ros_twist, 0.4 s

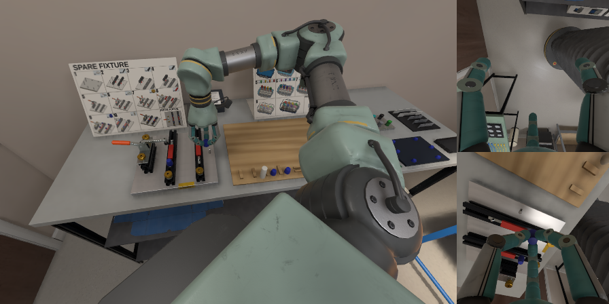R 442 -282 132, 0 0 -100, -76 65 0, 13, tips 0 -14 146, 11 6 146, -14 8 146. L 307 333 323, 0 0 -100, 0 -100 0, 142, tips 0 82 147, 71 -41 147, -71 -41 147. Base. Head -43 49. Camera 82 -53 552, 48 -45 -75, -68 -74 0

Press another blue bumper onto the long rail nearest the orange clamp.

right_twist: {linear: {x: 0.224, y: 0.088, z: 0.006}, angular: {x: 0.02, y: 0.00, z: 0.02}}
right_gripper: {position: 0.000}
right_thumb: {thumb_x: 0.000, thumb_y: 0.000, thumb_z: 0.000}
right_index: {index_x: 0.000, index_y: 0.000, index_z: 0.000}
right_middle: {middle_x: 0.000, middle_y: 0.000, middle_z: 0.000}
left_twist: {linear: {x: 0.000, y: 0.001, z: 0.000}, angular: {x: 0.00, y: 0.00, z: 0.00}}
left_gripper: {position: 0.142}
left_thumb: {thumb_x: 0.000, thumb_y: 0.000, thumb_z: 0.000}
left_index: {index_x: 0.000, index_y: 0.000, index_z: 0.000}
left_middle: {middle_x: 0.000, middle_y: 0.000, middle_z: 0.000}
cmd_vel: {linear: {x: 0.000, y: 0.000}, angular: {z: 0.000}}
head: {pan: 0.00, tilt: 0.00}
